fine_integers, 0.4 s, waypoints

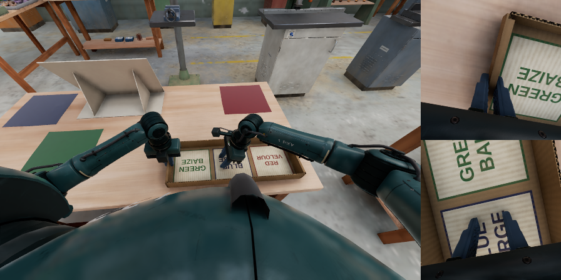R 431 21 17, -8 34 -94, 97 24 0, 36. L 377 222 31, 1 0 -100, 25 -97 0, 9. Base. Head 10 52. Camera 101 13 564, 61 11 -79, 17 -98 0
43126,2066,1746,-17485,-22422,-3226,3619,37662,22157,3125,-31132,-3904,-95,907,0,0,0,1751,9075

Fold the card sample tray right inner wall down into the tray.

43049,1977,855,-17516,-22425,-3135,3618,37697,21960,2425,-31132,-3904,-95,2408,10,4,2,1728,9067
